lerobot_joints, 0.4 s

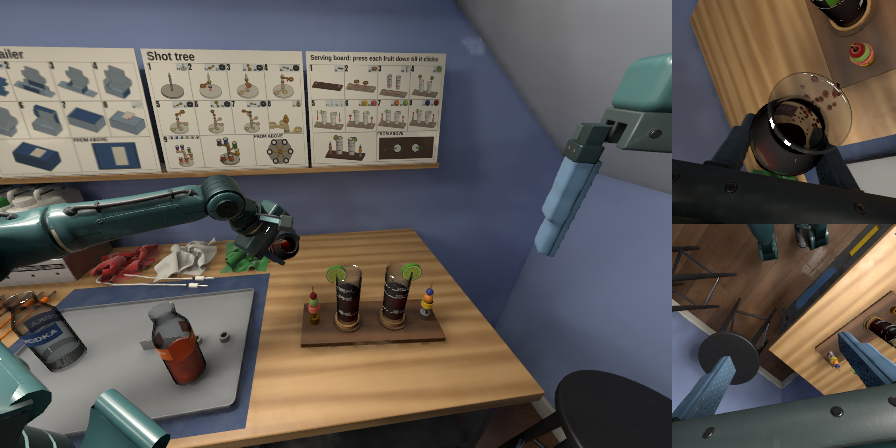R joints 120 29 -72 100 -55 115 -97, 338 -101 406, 0 0 -100, 0 100 0, 110. L joints 104 81 -102 115 78 -58 118, 498 355 180, 57 -13 -81, -80 14 -59, 57. Torso joints 435. Base. Head 26 29. Camera 111 40 510, 79 38 -48, 43 -90 0
{"right_j1.pos": 120.5, "right_j2.pos": 29.4, "right_j3.pos": -72.0, "right_j4.pos": 99.8, "right_j5.pos": -54.9, "right_j6.pos": 114.7, "right_j7.pos": -97.2, "right_grip.pos": 100, "left_j1.pos": 103.9, "left_j2.pos": 80.6, "left_j3.pos": -101.8, "left_j4.pos": 114.7, "left_j5.pos": 78.0, "left_j6.pos": -57.8, "left_j7.pos": 117.5, "left_grip.pos": 52, "t1.pos": 435.2, "forward.pos": 0.0, "left.pos": 0.0, "turn_left.pos": 0.0, "pan.pos": 25.8, "tilt.pos": 28.6}

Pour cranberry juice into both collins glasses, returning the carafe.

{"right_j1.pos": 120.5, "right_j2.pos": 29.4, "right_j3.pos": -72.0, "right_j4.pos": 99.8, "right_j5.pos": -54.9, "right_j6.pos": 114.8, "right_j7.pos": -97.1, "right_grip.pos": 100, "left_j1.pos": 101.4, "left_j2.pos": 89.9, "left_j3.pos": -100.9, "left_j4.pos": 106.6, "left_j5.pos": 100.0, "left_j6.pos": -60.3, "left_j7.pos": 102.0, "left_grip.pos": 42, "t1.pos": 435.3, "forward.pos": 0.0, "left.pos": 0.0, "turn_left.pos": 0.0, "pan.pos": 25.8, "tilt.pos": 28.6}
